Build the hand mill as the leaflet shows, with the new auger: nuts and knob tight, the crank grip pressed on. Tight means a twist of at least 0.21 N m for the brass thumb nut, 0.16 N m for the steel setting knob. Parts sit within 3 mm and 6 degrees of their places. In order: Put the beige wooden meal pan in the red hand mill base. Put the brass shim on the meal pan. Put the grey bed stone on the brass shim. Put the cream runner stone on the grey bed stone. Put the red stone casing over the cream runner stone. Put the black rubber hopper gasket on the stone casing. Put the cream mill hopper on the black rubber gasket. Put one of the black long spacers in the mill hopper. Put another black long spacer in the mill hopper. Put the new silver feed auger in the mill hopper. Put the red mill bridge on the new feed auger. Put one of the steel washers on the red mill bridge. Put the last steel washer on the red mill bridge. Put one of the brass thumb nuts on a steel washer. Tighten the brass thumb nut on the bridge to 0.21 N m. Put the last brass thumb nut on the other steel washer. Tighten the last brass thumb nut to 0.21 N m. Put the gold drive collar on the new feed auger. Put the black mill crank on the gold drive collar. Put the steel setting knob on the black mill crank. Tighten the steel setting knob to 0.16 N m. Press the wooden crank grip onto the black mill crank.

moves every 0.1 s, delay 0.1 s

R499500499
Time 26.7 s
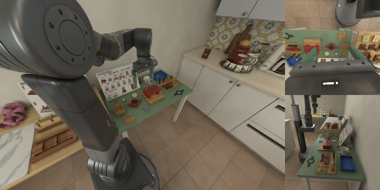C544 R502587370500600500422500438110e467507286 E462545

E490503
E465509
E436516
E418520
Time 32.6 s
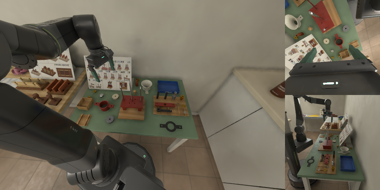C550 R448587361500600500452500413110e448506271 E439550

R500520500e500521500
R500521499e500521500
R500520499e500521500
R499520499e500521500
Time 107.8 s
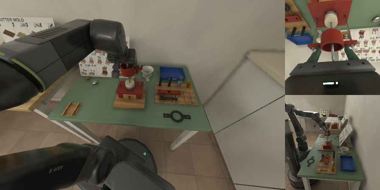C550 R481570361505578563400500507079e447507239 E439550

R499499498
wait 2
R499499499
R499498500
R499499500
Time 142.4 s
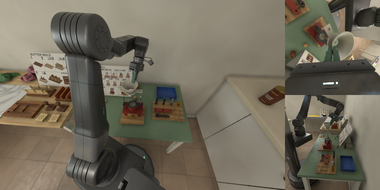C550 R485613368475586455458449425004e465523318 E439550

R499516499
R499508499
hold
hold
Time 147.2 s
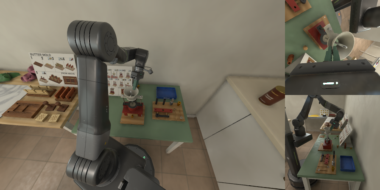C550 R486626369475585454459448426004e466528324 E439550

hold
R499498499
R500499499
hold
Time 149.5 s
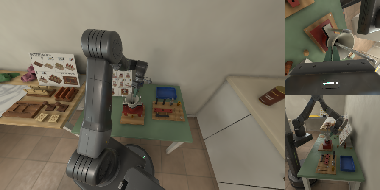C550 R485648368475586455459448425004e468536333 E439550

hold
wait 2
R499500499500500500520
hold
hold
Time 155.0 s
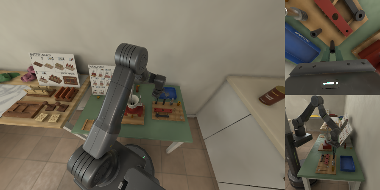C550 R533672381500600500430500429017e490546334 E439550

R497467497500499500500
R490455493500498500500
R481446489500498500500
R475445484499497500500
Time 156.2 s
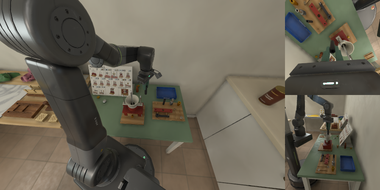C550 R502614362500600501441501419017e461510292 E439550

R480491489499497500500
R489500494
R496506497
R499506499
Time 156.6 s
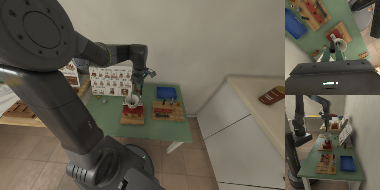C550 R497613359500600500444500417017e459509288 E439550

hold
hold
hold
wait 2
R499501500
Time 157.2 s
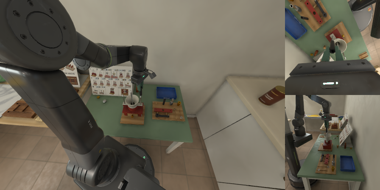C550 R497614359500600500444500417017e459509288 E439550

R498502501
R498503500
R499504499
R500505499
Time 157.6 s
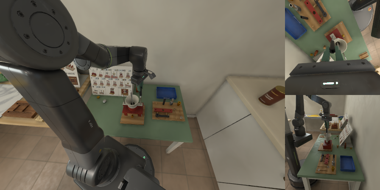C550 R497616359500600500444500417017e459509289 E439550

R500505499
R499504499
R500505499
R500505499
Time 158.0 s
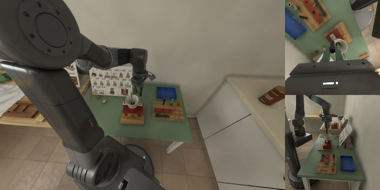C550 R497618359500600500444500417017e459510290 E439550

R500504499
R500504499
R500504499
R500504499
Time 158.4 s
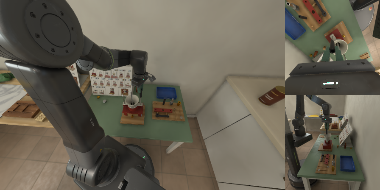C550 R497620359500600500444500417017e460510291 E439550

R500504499
R500505499
R500504499
hold
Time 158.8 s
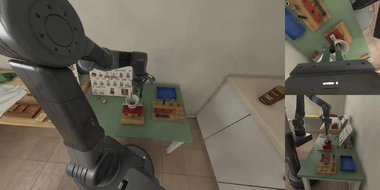C550 R497621359500600500444500417017e460510293 E439550

R500499499
hold
hold
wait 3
R498500499
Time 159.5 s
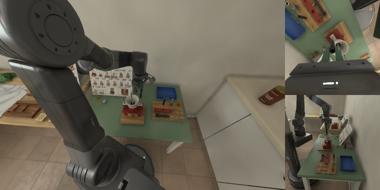C550 R497621359500600500444500417017e460510292 E439550

R497500500
R497501499
R498501497
R499500497
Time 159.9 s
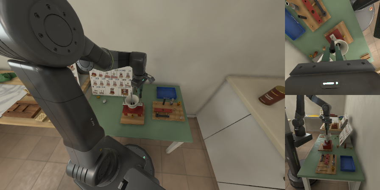C550 R496622359501600500444500417017e460510292 E439550

R500499497
R502499498
R502500499
R501500500
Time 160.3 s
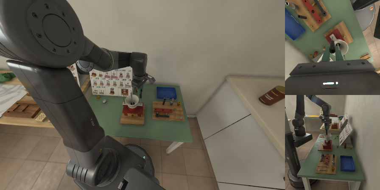C550 R497622359500600500444500417017e460510292 E439550

R500500501
R499499502
R498499501
R497499500501500500500
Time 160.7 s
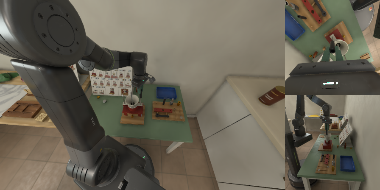C550 R497622360500600499444499417017e460510293 E439550

R497499499
R498499499
R500499498
hold
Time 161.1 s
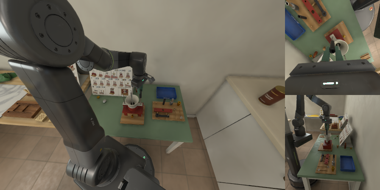C550 R497622359500600500444500417017e460510292 E439550

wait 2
R499500499
R499501499
R499502499
hold
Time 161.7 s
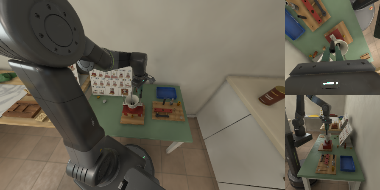C550 R497622359500600500444500417017e460510292 E439550

hold
hold
R499506500
R499513501
R499520500
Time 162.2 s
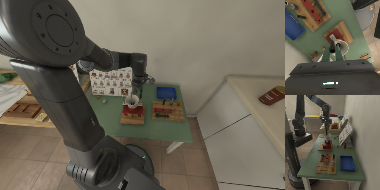C550 R497624359500600500444500417017e461511295 E439550

R499523499
R499524499
R500524499
R500523499
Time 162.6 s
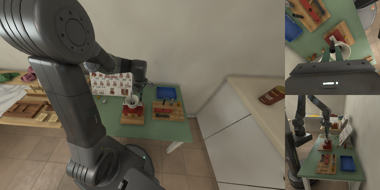C550 R497635359500600500444500417017e462514301 E439550

R499521499
R499515499
R499509499
R499504499
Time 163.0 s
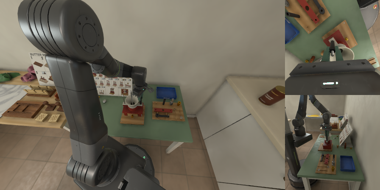C550 R497643359500600500444500417017e464516305 E439550

hold
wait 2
R499500499500500500515
R499500499500500500509
hold
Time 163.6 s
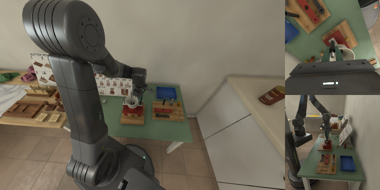C550 R497644359500600500444500417019e464516306 E439550

hold
hold
hold
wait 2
R499489499
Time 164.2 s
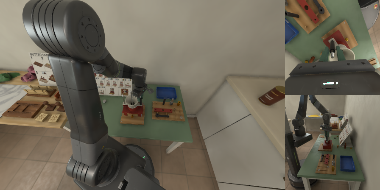C550 R497644359500600500444500417026e464516306 E439550

R499478499500500500508
R501466497
R505461496500501500500
R513471493500503500500
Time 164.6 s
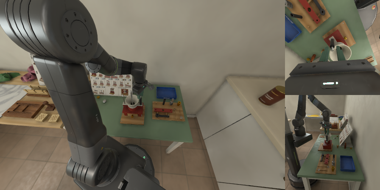C550 R498631358500600500443500418034e462512297 E439550

R522488493500505500500
R537503498500507500500
R549513505500508500500
R555519516500508499500
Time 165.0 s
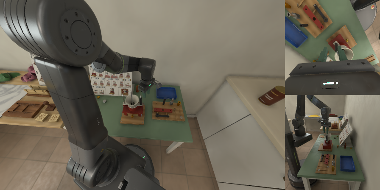C550 R513630358499600500435500424034e469514300 E439550

R555521525500508499500
R551527529500508499500
R546534529500509499500
R541539528500509499500
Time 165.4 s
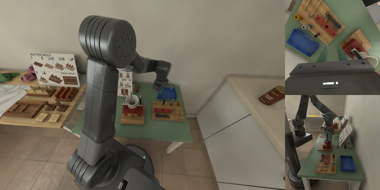C550 R536642370500600500426499433034e484527316 E439550

R537541526501508499500
R530539521501507499500
R522534515501505500500
R512525509500503500500
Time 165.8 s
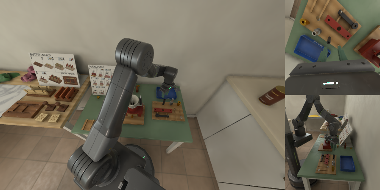C550 R549659379499600500420499440034e496543328 E439550

R504516504500502499500
R499507502
hold
hold
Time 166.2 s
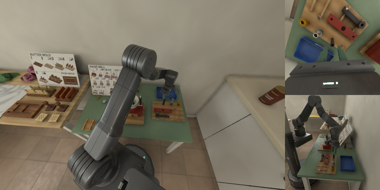C550 R551663380500600500419500442034e497547330 E439550

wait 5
R499499500
hold
hold
hold
R499507499
R500516499
R500521500
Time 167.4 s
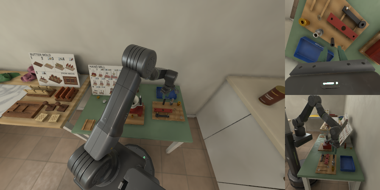C550 R551666380500600500419500442034e498549331 E439550

R500521500
R499518499
R499513499
R499506499
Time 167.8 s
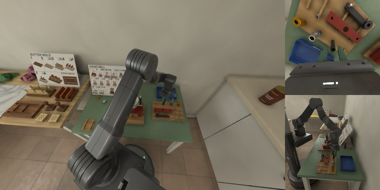C550 R551674380500600500419500442034e500553334 E439550

hold
R499500500
R499500500500500500466
hold
